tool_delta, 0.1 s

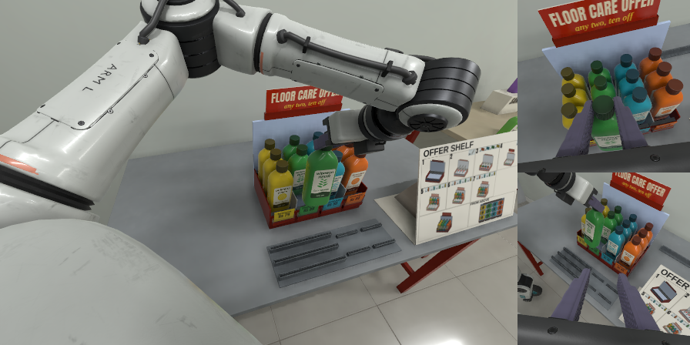R 438 179 220, -55 67 49, 67 0 74, 44. L 161 271 404, -14 71 70, 98 1 18, 32. Base. Head 36 42. Camera 594, 0 67 74, 100 0 0

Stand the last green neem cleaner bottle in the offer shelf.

R500500500 L508499507504505496468 B500500500 E500500
